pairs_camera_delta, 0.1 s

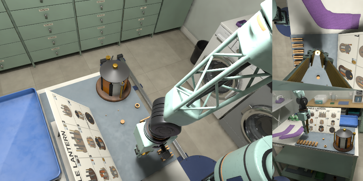R 31 262 773, -16 56 82, -93 19 -31, 24. Camera 1686, 15 -56 -82

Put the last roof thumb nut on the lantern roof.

position x=-10 y=-53 z=-2 rotation rx=+2.5 ry=-8.0 rz=-12.4 grip=-6
